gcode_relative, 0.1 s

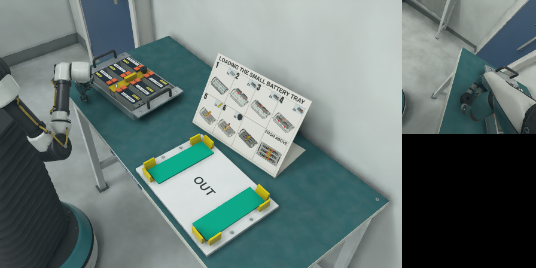R 403 -228 26, 0 0 -100, 81 58 0, 13, tips 15 27 124, 15 66 125, 7 44 72, -10 40 64, -21 39 58. Base. Camera -782 -1056 1104, 69 18 -70, 24 -97 -1

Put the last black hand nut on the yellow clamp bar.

G91 G1 X0.0 Y-0.1 Z2.8 A0.0 B0.0 C0.0 S0.0
M100 (index) 0.4 -1.5 -0.7
M100 (middle) 0.0 0.1 -1.1
M100 (ring) 0.0 0.0 -1.9
M100 (little) 0.5 0.8 -1.7
